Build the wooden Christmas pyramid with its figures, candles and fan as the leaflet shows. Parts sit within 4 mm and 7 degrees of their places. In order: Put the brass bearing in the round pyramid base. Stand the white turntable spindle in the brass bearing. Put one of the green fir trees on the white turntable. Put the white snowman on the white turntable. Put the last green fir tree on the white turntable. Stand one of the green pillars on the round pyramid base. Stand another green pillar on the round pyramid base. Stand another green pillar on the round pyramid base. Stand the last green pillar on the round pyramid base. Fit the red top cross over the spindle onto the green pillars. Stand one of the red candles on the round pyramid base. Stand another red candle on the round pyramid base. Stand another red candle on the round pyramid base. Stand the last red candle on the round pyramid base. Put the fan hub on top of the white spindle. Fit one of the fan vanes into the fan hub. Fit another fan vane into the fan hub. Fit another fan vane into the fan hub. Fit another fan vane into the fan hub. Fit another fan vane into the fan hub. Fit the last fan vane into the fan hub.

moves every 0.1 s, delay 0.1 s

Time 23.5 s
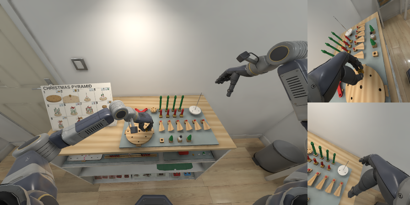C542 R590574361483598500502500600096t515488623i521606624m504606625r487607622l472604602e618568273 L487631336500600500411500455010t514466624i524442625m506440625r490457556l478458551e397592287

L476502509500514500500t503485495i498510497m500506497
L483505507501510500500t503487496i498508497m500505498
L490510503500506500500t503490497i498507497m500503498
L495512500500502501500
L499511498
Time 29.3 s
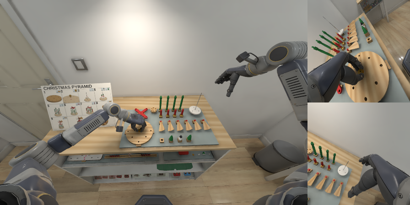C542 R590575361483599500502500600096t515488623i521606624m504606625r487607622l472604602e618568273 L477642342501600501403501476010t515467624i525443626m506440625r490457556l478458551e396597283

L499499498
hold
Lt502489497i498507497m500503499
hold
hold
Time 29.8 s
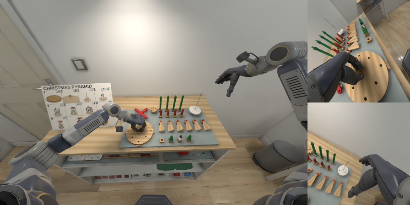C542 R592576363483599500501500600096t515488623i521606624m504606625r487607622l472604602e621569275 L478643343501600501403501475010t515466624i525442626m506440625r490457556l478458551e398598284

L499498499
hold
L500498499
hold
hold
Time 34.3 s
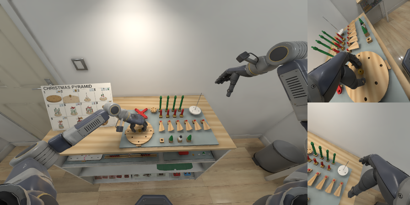C542 R590575361483599500502500600096t515488623i521606624m504606625r487607622l472604602e618568273 L477642342501600501403501476040t515482624i524427626m506429625r490460563l479461558e396597283

Lt501482497i499506499m500507498r500500497l500500497
L500495499t501492499i500503500m500502499l501500497
L500486498t499507502i501498501m500495502r500500502l500500502
L499477498t499513502i501495501m500492501r500500502l500500502
L497469498m500494501r500500502
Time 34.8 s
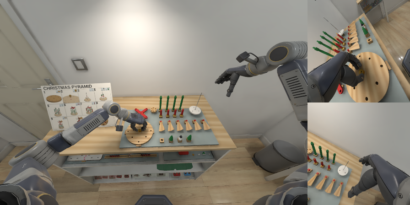C542 R592576363483599500501500600096t515488623i521606624m504606625r487607622l472604602e621569275 L479641343501600501403501475025t516471623i523430625m506432624r490460563l479461557e398597284

L493469496500497500500m500497500r500500501l500500501
L487476494499492500500e488488494
L480484492499488500500m500499500
L476489491500486500500
L474491491500485500500
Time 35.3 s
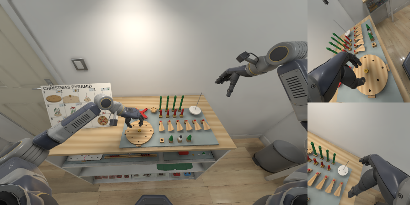C542 R592576363483598500501500600096t515488623i521606624m504606625r487607622l472604602e620569275 L472626340500600500407500462040t515481624i524426625m506426625r490460566l479461559e390591279

L474491491500485500500
L475492490500485501500e486496477
L475493489500485501500
L474493489500485500500
L474492490499485500500
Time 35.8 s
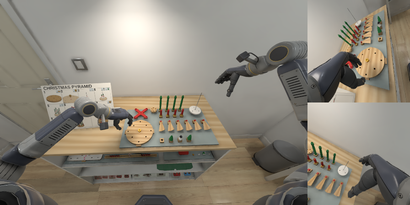C542 R590574361483599500502500600096t515488623i521606624m504606625r487607622l472604602e618568273 L456621334500600501422500437040t515481624i524426625m506426625r490460566l479461559e381590264

L474492490499485500500e491495477
L474492491500485500500
L474492490500485501500
L474493489500485501500
L477494490500487500500
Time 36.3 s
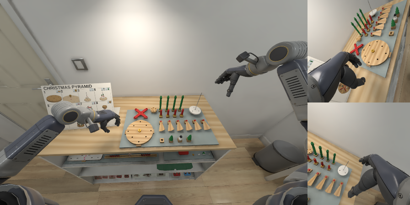C542 R590574361483599500502500600096t515488623i521606624m504606625r487607622l472604602e618568273 L442617330500600500442500419040t515481624i524426625m506426625r490460566l479461559e378589253

L482495493500490500500
L488496496500493500500
L495498498
hold
hold
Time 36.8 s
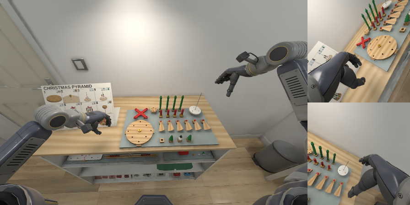C542 R590574361483599500502500600096t515488623i521606624m504606625r487607622l472604602e619568273 L434615327500600500456500410040t515481624i524426625m506426625r490460566l479461559e377589245

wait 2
Ri499500500m500493500r500499500
Ri497500500m500467494r500480501l501492504
Ri495500500m501445473r501448487l503463506
Ri495500500m502449457r502437457l507439486
Rm502472461r502458447l506447460
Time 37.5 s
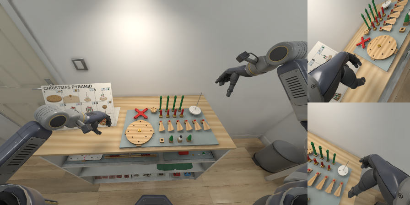C542 R590575361483599500502500600079t515488623i517605624m504560609r488568617l474580609e619568273 L434615327500600500456500410040t515481624i524426625m506426625r490460566l479461559e377589245

Rm501491478r502486461l505473456
Rm500497492r501499487l501496474
Rm500500494r500500498l500500491
Rr500500498
Rr500500498l500500498
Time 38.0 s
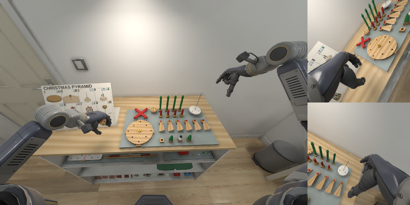C542 R590574361483599500502500600071t515488623i515605624m506543577r490540570l479539564e618568273 L434615327500600500456500410040t515481624i524426625m506426625r490460566l479461559e377589245

R499500499t500503501i500497501r500500497l500500497
R497503503500497499500l500500498
R494506507501493498500t500503501i500491502l500500498
R491510513501488497500t500505501i500492501
R489514518501485496500t500509500i500489500
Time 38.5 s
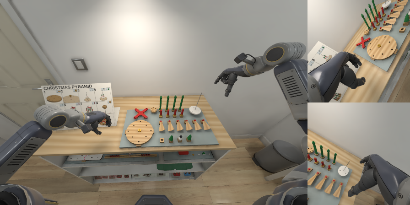C542 R589576363484599500497500600067t515490624i515601625m506544574r490540566l479539560e618569275 L434615327500600500456500410040t515481624i524426625m506426625r490460566l479461559e377589245

R488515520502485496500t500512500i500490500
R488515519502485496500t500511500
R488516518502484495500t500512500i500489500
R488516518502484495500t500512500i500492500
R488516518502485496500t500511500i500489500
